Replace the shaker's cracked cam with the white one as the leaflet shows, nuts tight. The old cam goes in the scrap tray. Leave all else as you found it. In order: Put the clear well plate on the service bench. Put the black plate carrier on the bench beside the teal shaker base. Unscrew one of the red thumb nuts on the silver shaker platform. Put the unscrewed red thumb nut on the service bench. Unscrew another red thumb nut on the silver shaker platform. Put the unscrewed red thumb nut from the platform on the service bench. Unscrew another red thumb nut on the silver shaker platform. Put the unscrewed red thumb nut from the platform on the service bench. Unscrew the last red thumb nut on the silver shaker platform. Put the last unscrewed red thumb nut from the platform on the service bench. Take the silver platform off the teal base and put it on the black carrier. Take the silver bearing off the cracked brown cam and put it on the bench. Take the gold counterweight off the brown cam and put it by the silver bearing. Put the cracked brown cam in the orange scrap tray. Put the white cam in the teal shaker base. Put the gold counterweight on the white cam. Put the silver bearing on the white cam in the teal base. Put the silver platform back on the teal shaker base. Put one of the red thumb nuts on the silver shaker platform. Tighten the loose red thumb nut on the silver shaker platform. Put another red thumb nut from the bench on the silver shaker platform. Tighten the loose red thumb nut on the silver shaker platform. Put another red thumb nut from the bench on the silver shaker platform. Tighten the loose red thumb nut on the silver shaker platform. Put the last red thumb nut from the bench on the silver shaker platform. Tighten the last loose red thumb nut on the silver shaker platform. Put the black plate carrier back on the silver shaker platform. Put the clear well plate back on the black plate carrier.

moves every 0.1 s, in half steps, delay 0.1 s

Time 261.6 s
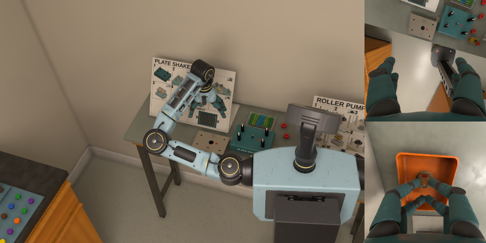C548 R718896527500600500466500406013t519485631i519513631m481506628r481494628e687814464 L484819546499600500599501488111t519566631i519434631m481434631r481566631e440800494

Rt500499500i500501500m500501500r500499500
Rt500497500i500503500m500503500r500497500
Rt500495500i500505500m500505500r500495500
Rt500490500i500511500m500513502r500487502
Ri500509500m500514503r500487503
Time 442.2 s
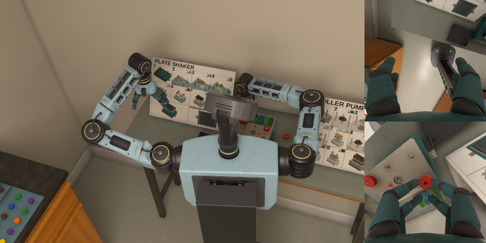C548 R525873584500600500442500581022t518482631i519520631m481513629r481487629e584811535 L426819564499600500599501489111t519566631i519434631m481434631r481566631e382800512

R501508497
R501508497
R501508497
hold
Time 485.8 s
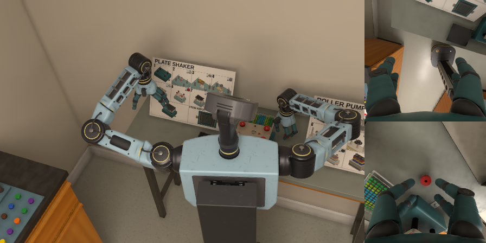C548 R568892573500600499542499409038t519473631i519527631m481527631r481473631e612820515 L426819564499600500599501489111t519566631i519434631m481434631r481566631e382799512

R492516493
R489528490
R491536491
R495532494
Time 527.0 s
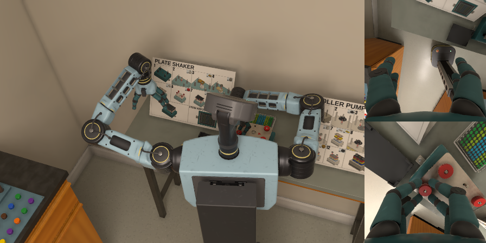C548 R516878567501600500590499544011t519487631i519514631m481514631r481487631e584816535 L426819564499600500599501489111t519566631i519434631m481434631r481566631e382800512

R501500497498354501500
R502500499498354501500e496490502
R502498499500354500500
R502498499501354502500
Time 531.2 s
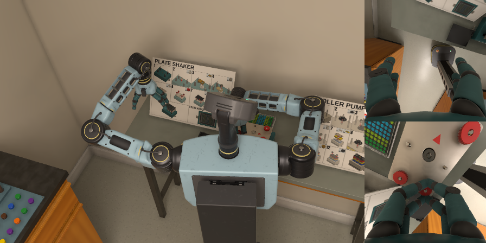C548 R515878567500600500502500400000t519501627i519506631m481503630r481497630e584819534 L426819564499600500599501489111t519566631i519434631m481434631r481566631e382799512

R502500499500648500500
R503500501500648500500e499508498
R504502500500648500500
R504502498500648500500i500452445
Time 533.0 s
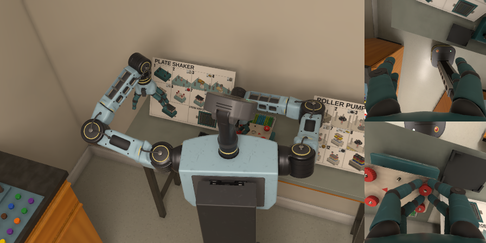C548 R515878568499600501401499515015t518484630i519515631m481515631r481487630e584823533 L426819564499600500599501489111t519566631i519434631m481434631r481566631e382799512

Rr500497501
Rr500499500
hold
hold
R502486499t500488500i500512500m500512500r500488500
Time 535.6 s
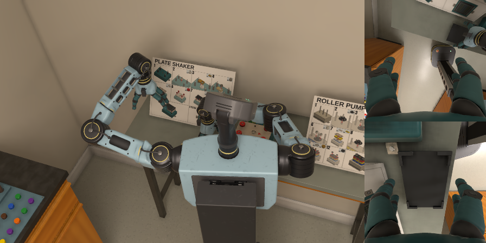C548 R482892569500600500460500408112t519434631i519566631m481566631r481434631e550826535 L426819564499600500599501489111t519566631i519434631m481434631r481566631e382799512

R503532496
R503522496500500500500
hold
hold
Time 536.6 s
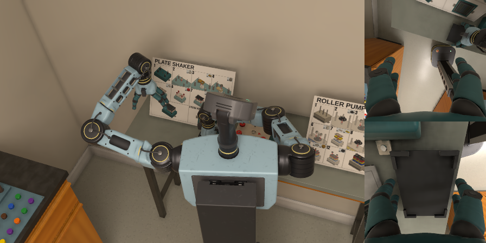C548 R482897569500600500459500409112t519434631i519566631m481566631r481434631e549829534 L426819564499600500599501489111t519566631i519434631m481434631r481566631e382799512

Rt500511500i500488500m500488500r500512500
Rt500499500i500499500m500499500r500501500
Rt500508502i500486503m500487503r500513503
Rt500518502i500472503m500472503r500528502
Rt500525502i500461501m500462501r500539500
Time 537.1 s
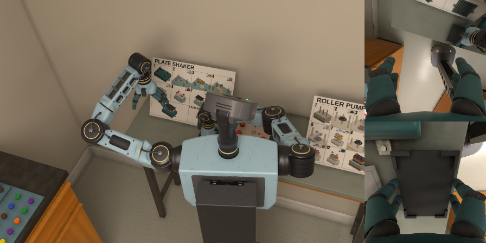C548 R482897569500600500459500409099t519443631i519558631m481558631r481443631e549829534 L426819564499600500599501489111t519566631i519434631m481434631r481566631e382799512

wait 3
R502490499
R502480499
R502470499
R503466496
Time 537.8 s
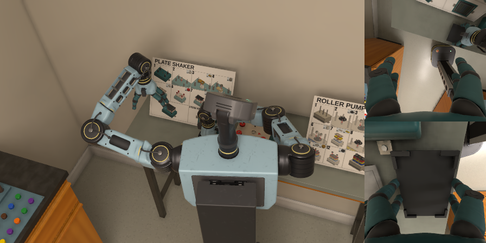C548 R482896569500600500459499409096t519444631i519556632m481556632r481444631e549828535 L426819564499600500599501489111t519566631i519434631m481434631r481566631e382799512

R503472496
R503484496
hold
hold
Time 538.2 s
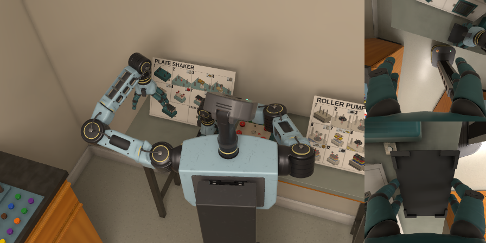C548 R482892569500600500459500409096t519444631i519556632m481556632r481444631e551826535 L426819564499600500599501489111t519566631i519434631m481434631r481566631e382799512

hold
R501482497
R501462497
R501428497
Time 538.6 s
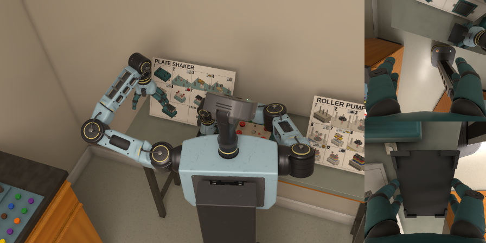C548 R482889569500600500459500409096t519444631i519556632m481556632r481444631e551825536 L426819564499600500599501489111t519566631i519434631m481434631r481566631e382799512

R505400497
R519390498
R536398496
R569430496
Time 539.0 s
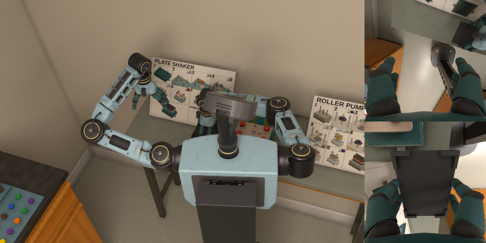C548 R483875569499600500459500409096t519444631i519556632m481556632r481444631e553819537 L426819564499600500599501489111t519566631i519434631m481434631r481566631e382799512

R600462496
R627488497
R640502495497498499500
R644506495
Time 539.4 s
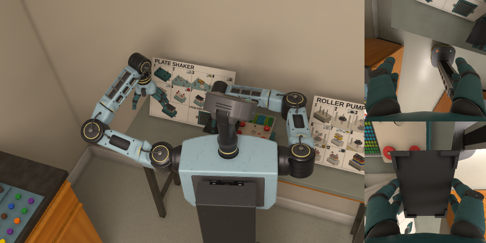C548 R499868569499600501459500409096t519444631i519556632m481556632r481444631e568816538 L426819564499600500599501489111t519566631i519434631m481434631r481566631e382799512

R643508493
R632510494
R615514496
R582514496
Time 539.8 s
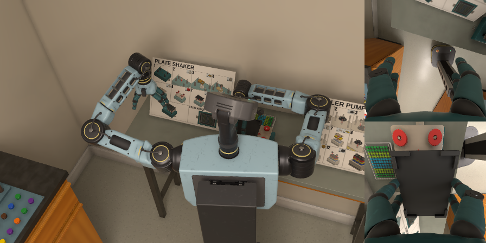C548 R523870569499600500460500408096t519444631i519556632m481556632r481444631e589816533 L426819564499600500599501489111t519566631i519434631m481434631r481566631e382799512

R550512498
R523506498
hold
hold
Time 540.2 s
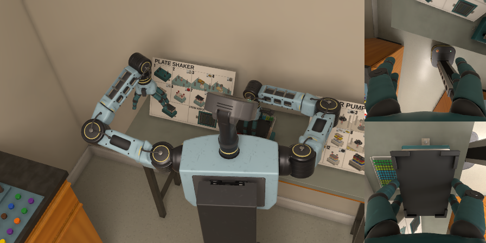C548 R531872569499600499460499408096t519444631i519556632m481556632r481444631e597817528 L426819564499600500599501489111t519566631i519434631m481434631r481566631e382799512

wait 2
R501500497
R501502497
R501504497
R502506499
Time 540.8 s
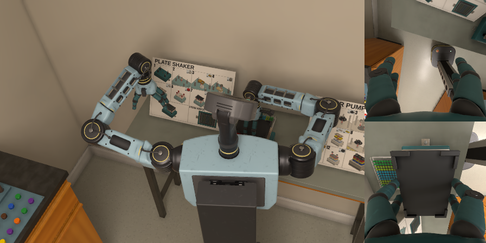C548 R531872569500600499460499408096t519444631i519556632m481556632r481444631e597817528 L426819564499600500599501489111t519566631i519434631m481434631r481566631e382799512

R502508499
R502508499
R501508497
hold
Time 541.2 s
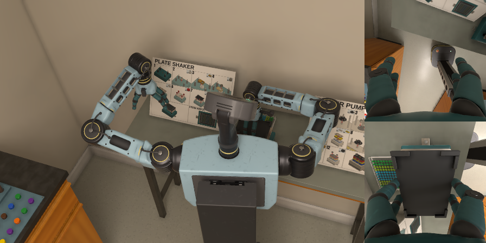C548 R531873569500600499460499408096t519445632i519556632m481556632r481445632e596817528 L426819564499600500599501489111t519566631i519434631m481434631r481566631e382799512

hold
hold
hold
hold
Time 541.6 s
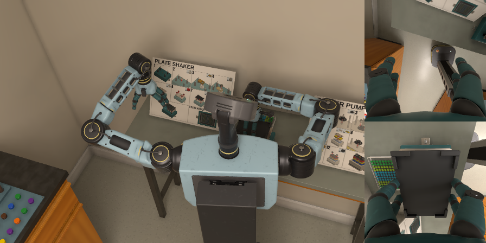C548 R531874569500600499460499408096t519445632i519557632m481557632r481445632e596818528 L426819564499600500599501489111t519566631i519434631m481434631r481566631e382799512

R504504498
R504508498
R504512498
R502510499
hold
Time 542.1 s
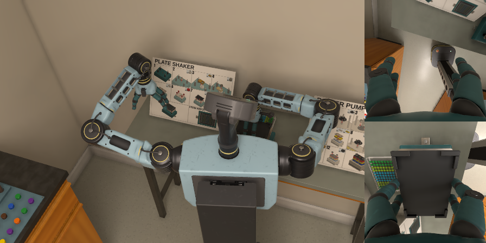C548 R531875569500600499460499408096t519445632i519557632m481557632r481445632e596818528 L426819564499600500599501489111t519566631i519434631m481434631r481566631e382799512

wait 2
Rt500512501i500481502m500481502r500519502
Rt500501500i500501500m500501500r500501500
Rt500498500i500502500m500502500r500498500
R503500496t500496500i500503500m500503500r500496500
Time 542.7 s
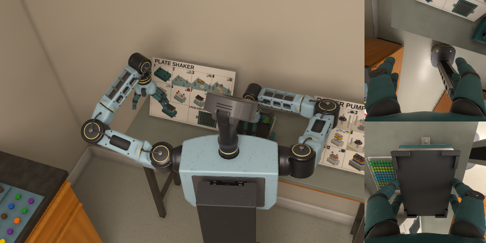C548 R531876569500600499460499408100t519444631i519560631m481560631r481444631e596819528 L426819564499600500599501489111t519566631i519434631m481434631r481566631e382799512

Rt500491500i500506500m500506500r500491500
Rt500491500i500507500m500507500r500491500
Rt500494500i500504500m500505500r500494500
Rm500501500
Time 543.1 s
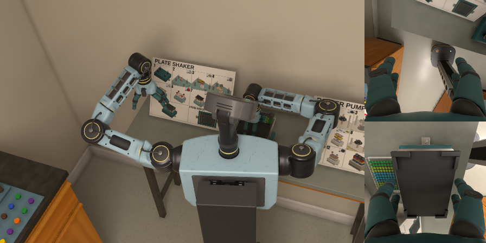C548 R531876569500600499460499408112t519434631i519566631m481567631r481434631e596819528 L426819564499600500599501489111t519566631i519434631m481434631r481566631e382799512

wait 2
R502486499
R503470501
R507452514
R515444531
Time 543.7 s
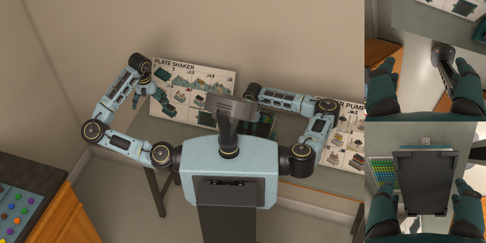C548 R531874569500600499460499408112t519434631i519566631m481565631r481434631e596818528 L426819564499600500599501489111t519566631i519434631m481434631r481566631e382799512

R525456561
R535472587
R545492607
R548504614
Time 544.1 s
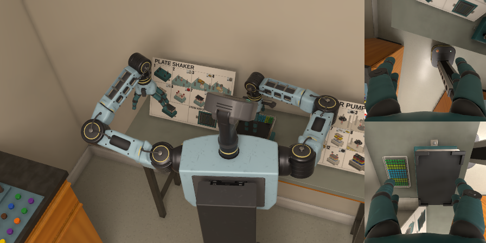C548 R535866580500600499460498408112t519434631i519566631m481565631r481434631e593814531 L426819564499600500599501489111t519566631i519434631m481434631r481566631e382799512

R547520606
R539536590
R529566560
R516590534
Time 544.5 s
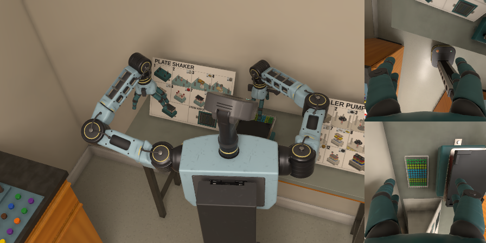C548 R542870598499600498460497408112t519434631i519566631m481565631r481434631e584816535 L426819564499600500599501489111t519566631i519434631m481434631r481566631e382799511

R509606514
R504602505
R502580499
R501552497
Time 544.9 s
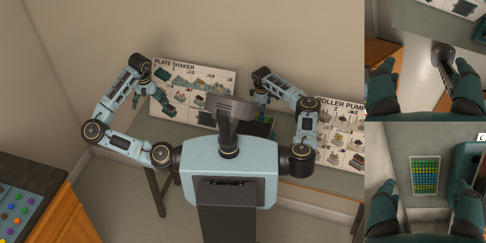C548 R544885601499600498460498408112t519434631i519566631m481566631r481434631e580821535 L426819564499600500599501489111t519566631i519434631m481434631r481566631e382799511

R500526496
hold
hold
hold
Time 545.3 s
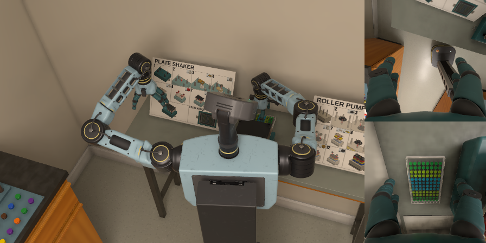C548 R543892601500600499460499408112t519434631i519566631m481566631r481434631e579824534 L426819564499600500599501489111t519566631i519434631m481434631r481566631e382799511

R501508497t500505500i500495500m500495500r500505500
R501518497
R501530497i500495500m500495500
R503538496i500499500m500499500r500500499
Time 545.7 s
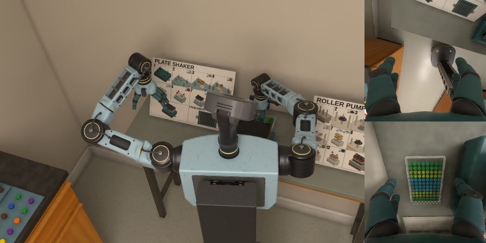C548 R543893601500600499460499408109t519438632i519562631m481562631r481437632e578825534 L426819564499600500599501489111t519566631i519434631m481434631r481566631e382799511

R503534496t500506501i500490502m500490502r500509502
R501524497t500502500i500499500m500499500r500502500
R501512497t500508501i500487502m500487502r500513502
Rt500498499i500503499m500504499r500498499
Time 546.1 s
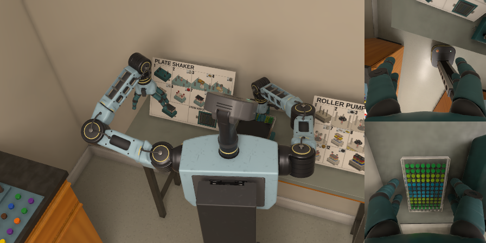C548 R543899601500600499460499408098t519442632i519556632m481556632r481443632e576828534 L426819564499600500599501489111t519566631i519434631m481434631r481566631e382799512

Rt500498499m500504499
hold
hold
Rt500506500i500496499m500496499r500504499
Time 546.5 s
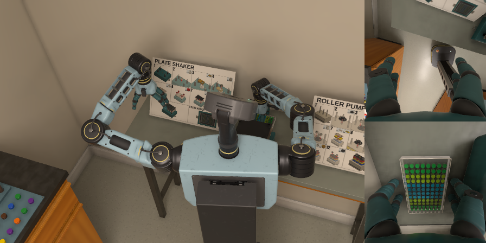C548 R543900601500600499460499408101t519441631i519558632m481558632r481442632e576828534 L426819564499600500599501489111t519566631i519434631m481434631r481566631e382799512

Rt500512500i500489500m500489500r500511500
Rt500512500i500489500m500489500r500511500
Rt500510500i500489500m500489500r500511500
Rt500503500i500495500m500495500r500505500
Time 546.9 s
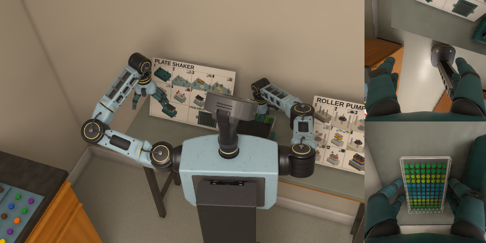C548 R543900601500600499460499408084t519451631i519550631m481551631r481449631e576828534 L426819564499600500599501489111t519566631i519434631m481434631r481566631e382799512

Rt500506500i500490500m500490500r500509500
Rt500509500i500486500m500486500r500513500
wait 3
R503490496
R503482496
R503470496
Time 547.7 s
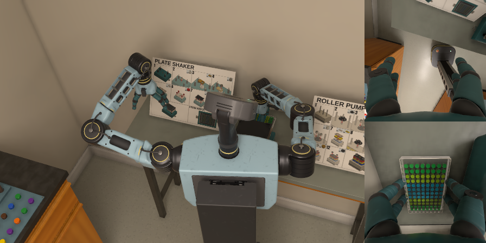C548 R543899601500600499460499408076t519454631i519546631m481546631r481454631e576828534 L426819564499600500599501489111t519566631i519434631m481434631r481566631e382799512

R503466496
R503474496
hold
R503494496
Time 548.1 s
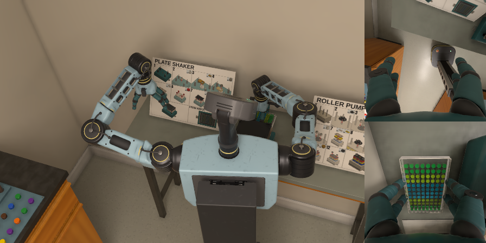C548 R544894601500600499460499408076t519454631i519546631m481546631r481454631e578825534 L426819564499600500599501489111t519566631i519434631m481434631r481566631e382799511

hold
hold
hold
R501486497
R501470497
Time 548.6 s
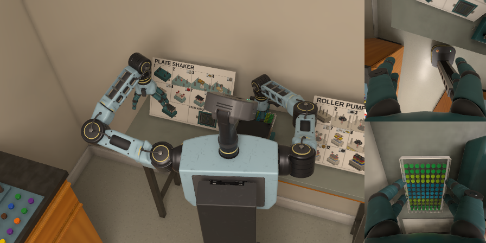C548 R544894601500600499460499408076t519454631i519546631m481546631r481454631e578825534 L426819564499600500599501489111t519566631i519434631m481434631r481566631e382799511

R501440497
R500414496
R500394496
R499388489
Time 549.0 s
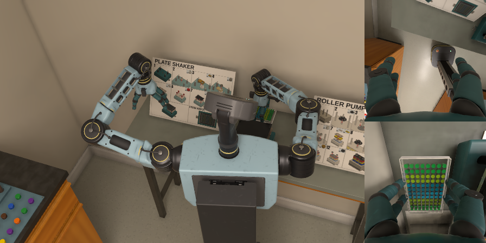C548 R543884601500600500460499408076t519454631i519546631m481546631r481454631e581822535 L426819564499600500599501489111t519566631i519434631m481434631r481566631e382799511

R492402473
R484424452
R473456424
R464480402
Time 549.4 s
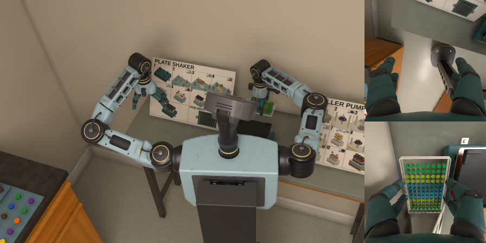C548 R541868595500600500460500408076t519454631i519546631m481546631r481454631e588814533 L426819564499600500599501489111t519566631i519434631m481434631r481566631e382799511

R459496387
R459504382
R462510394498498501500
R468512411
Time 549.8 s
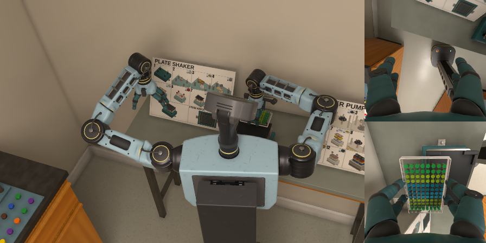C548 R534868576500600501460501408076t519454631i519546631m481546631r481454631e595815529 L426819564499600500599501489111t519566631i519434631m481434631r481566631e382799511

R477514438
R486510462
R495506480
hold
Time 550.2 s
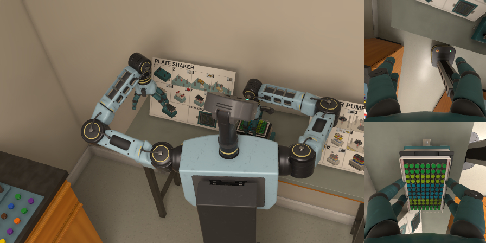C548 R531869569500600500461500408076t519454631i519546631m481546631r481454631e597816528 L426819564499600500599501489111t519566631i519434631m481434631r481566631e382799512

hold
R501500497
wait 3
R502502499
R502504499
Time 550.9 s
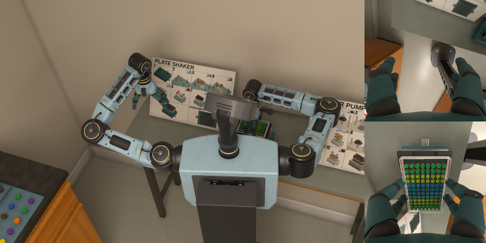C548 R531870568500600500461499408076t519454631i519546631m481546631r481454631e597817528 L426819564499600500599501489111t519566631i519434631m481434631r481566631e382799512

R502506499
R502506499
R501508497
R501508497
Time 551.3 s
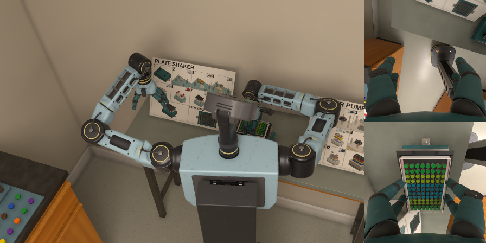C548 R531871569500600499461499408076t519454631i519546631m481546631r481454631e596817528 L426819564499600500599501489111t519566631i519434631m481434631r481566631e382799512

hold
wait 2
R501500497
R501502497
hold
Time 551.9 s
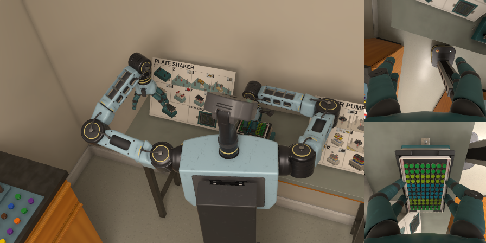C548 R531872568500600500461499408076t519454631i519546631m481546631r481454631e596818528 L426819564499600500599501489111t519566631i519434631m481434631r481566631e382799512

R502502499
hold
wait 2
Rt500504500i500494500m500494500r500506500
Rt500501500i500501500m500501500r500501500
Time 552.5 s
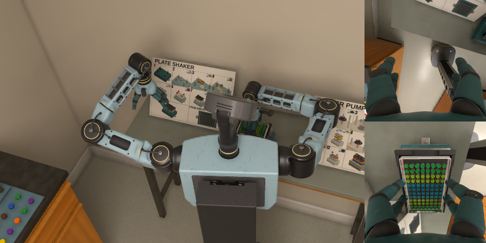C548 R530873569500600500461499408078t519454631i519548631m481548631r481454631e596818528 L426819564499600500599501489111t519566631i519434631m481434631r481566631e382799512

R503500496t500498500i500502500m500502500r500498500
Rt500496500i500504500m500504500r500496500
Rt500488500i500510500m500510500r500489500
R501500497t500486500i500512500m500512500r500486500
Rt500491500i500509500m500509500r500490500
Ri500504500r500496500
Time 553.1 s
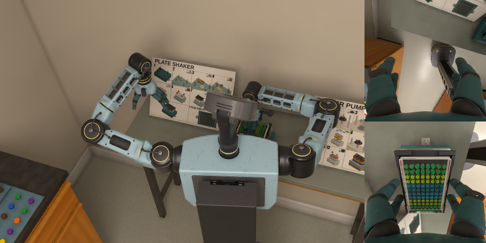C548 R531873568500600500461499408101t519441631i519558631m481557631r481442631e596818528 L426819564499600500599501489111t519566631i519434631m481434631r481566631e382799512

Rm500501500
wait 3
R503484496
R502468495
R501440484e505468502
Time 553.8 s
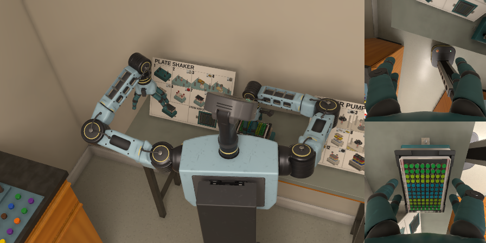C548 R530871568500600500461500408104t519440631i519560631m481560631r481440631e597817528 L426819564499600500599501489111t519566631i519434631m481434631r481566631e382799512

R499420470
R495406449
R493402430
R492406419
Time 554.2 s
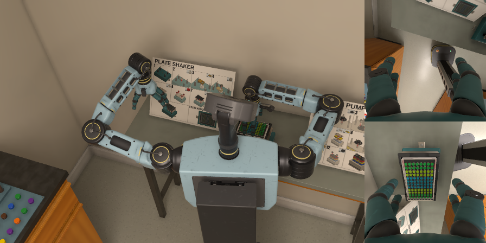C548 R530856562499600500461500408104t519440631i519560631m481560631r481440631e599810528 L426819564499600500599501489111t519566631i519434631m481434631r481566631e382800512

R492414419
R495434434
R498454450
R500474471
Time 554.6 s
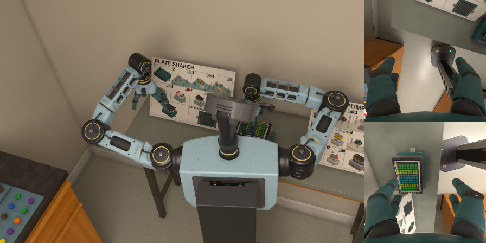C548 R528845551499600501461500408104t519440631i519560631m481560631r481440631e601806526 L426819564499600500599501489111t519566631i519434631m481434631r481566631e382800512

hold
hold
hold
hold
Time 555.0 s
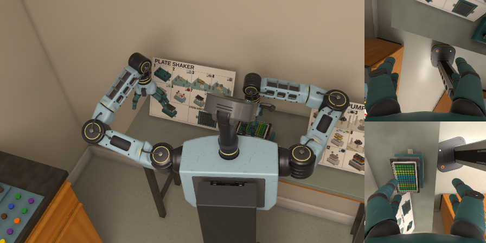C548 R528843549500600500461500408104t519440631i519560631m481560631r481440631e601805526 L426819564499600500599501489111t519566631i519434631m481434631r481566631e382800512

hold
hold
hold
hold
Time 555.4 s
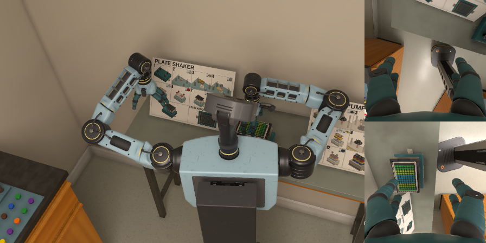C548 R528843549500600500461499408104t519440631i519560631m481560631r481440631e601805526 L426819564499600500599501489111t519566631i519434631m481434631r481566631e382800512

hold
hold
hold
hold
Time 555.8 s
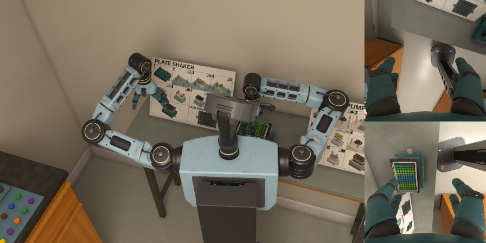C548 R528843549500600500461499408104t519440631i519560631m481560631r481440631e601805526 L426819564499600500599501489111t519566631i519434631m481434631r481566631e382800512

done
